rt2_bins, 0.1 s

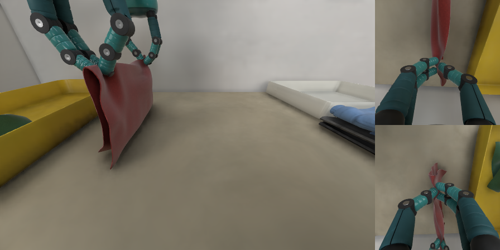R 374 114 144, 0 0 -100, -1 100 0, 0, tips 0 -8 145, 12 4 147, -12 3 147. L 581 113 143, 0 -1 -100, 0 100 -1, 0, tips 0 9 146, 12 -6 147, -12 -7 147. Base. Head 0 29. Camera 187 0 156, 88 0 -48, 0 -100 0

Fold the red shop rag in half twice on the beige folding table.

0 128 134 134 128 128 128 255 128 128 128 128 128 128 128 128 128 128 134 133 128 128 128 255 128 128 128 128 128 128 128 128 128 128 128 128 128 128
